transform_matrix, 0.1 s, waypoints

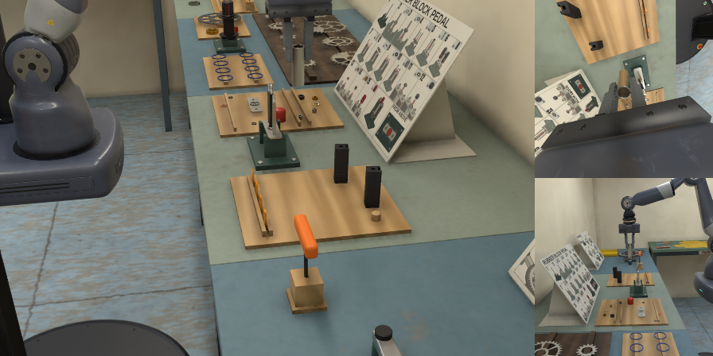R 519 -66 1089, 0 -1 -100, -100 0 0, 22. Base. Camera 295 -1205 1456, 13 87 -47, 99 -15 -2
matrix: 0.002 -1.000 -0.002 0.519 -1.000 -0.002 -0.006 -0.066 0.006 0.002 -1.000 1.089; gripper: 0.022
base: 0.000 0.000 0.000

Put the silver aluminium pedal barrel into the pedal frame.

matrix: 0.006 -1.000 0.002 0.504 -1.000 -0.006 0.001 -0.034 -0.001 -0.002 -1.000 1.099; gripper: 0.018
base: 0.000 0.000 -0.001
